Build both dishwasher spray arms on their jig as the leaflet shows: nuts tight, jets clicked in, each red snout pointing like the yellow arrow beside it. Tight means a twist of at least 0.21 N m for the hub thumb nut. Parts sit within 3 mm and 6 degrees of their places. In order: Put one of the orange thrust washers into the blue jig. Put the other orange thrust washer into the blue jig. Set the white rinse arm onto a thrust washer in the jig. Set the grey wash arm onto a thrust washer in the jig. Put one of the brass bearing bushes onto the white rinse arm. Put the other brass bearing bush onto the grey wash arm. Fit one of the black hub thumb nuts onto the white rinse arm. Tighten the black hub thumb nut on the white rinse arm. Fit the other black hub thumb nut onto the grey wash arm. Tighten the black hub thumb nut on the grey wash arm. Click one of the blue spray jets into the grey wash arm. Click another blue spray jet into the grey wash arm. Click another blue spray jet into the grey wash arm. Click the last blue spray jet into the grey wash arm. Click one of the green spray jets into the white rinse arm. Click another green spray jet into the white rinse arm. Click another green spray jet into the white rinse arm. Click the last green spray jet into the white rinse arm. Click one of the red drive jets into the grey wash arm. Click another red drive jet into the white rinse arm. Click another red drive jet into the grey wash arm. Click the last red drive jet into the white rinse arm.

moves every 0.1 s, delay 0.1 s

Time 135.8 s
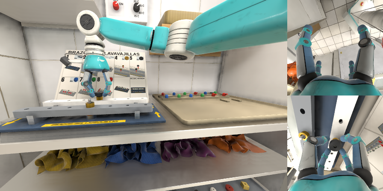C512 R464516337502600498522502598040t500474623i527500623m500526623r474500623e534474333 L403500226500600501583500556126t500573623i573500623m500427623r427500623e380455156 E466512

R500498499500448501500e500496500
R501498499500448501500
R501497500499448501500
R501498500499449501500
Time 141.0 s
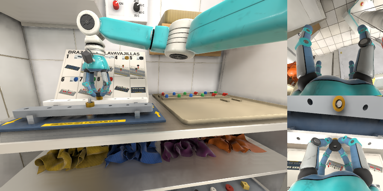C512 R464516337502600498422503562025t500481623i519500623m500519623r481500623e534473333 L403500226500600501582500557126t500573623i573500623m500427623r427500623e380455156 E466512

R501497499500552499500t500514493i479499489m500481490r518499491
R501497499500553499500t500515492i477499487m500479488r521499489
R501497499501553499500t500516492i476499487m500478488r521499489e501497500
R501497499501553499500i477499487r521499489
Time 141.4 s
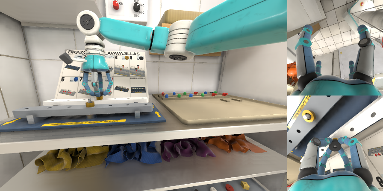C512 R464516337502600498497502600024t500481623i519500623m500518622r481500622e534474333 L403500226500600501583500557126t500573623i573500623m500427623r427500623e380455156 E466512

R501497499501553499500i477499487r521499488
R501497499500552499500
R501497499500553499500
R501497499501554499500
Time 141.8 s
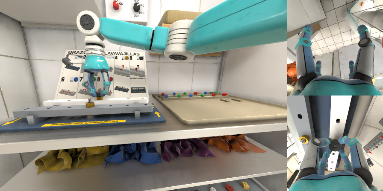C512 R464516337502600497559501580025t500481623i519500623m500519623r481500623e534474333 L403500226500600501583500557126t500573623i573500623m500427623r427500623e380455156 E466512

R501497499501543499500e501497500
R501497499500523500500
Rt500513493i474499486m501475486r519499490
hold
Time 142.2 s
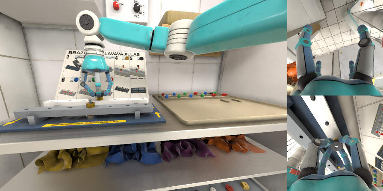C512 R463517336501600497589500545025t500483623i521500624m500522624r483500622e534474333 L403500226500600501582500557126t500573623i573500623m500427623r427500623e381455156 E466512

hold
Rt500507497i486500494m501486494r510500496 L501498499
Rt500501500i499500500m500499500r501500500
Rt500499500i501500500m500501500r499500500
Rt500498500i503500500m500502500r498500500
Rt500497499i503500499m500504499r497500499
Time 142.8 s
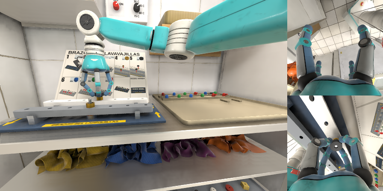C512 R463516337501600497590500543029t500480624i523500624m500523624r481500623e534474333 L403500225500600501583500556126t500573623i573500623m500427623r427500623e380455156 E466512

Rt500493499i506500499m500506499r493500499
Rt500492499i504500499m500504499r491500500
Rt500495500m500502500r494500501
hold
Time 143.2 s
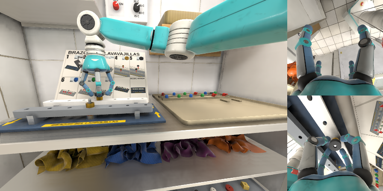C512 R464516337502600497590500543042t500473623i528500623m500528623r474500622e534474333 L403500225500600501583500557126t500573623i573500623m500427623r427500623e380455156 E466512

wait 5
R500499499
hold
R500499500
hold
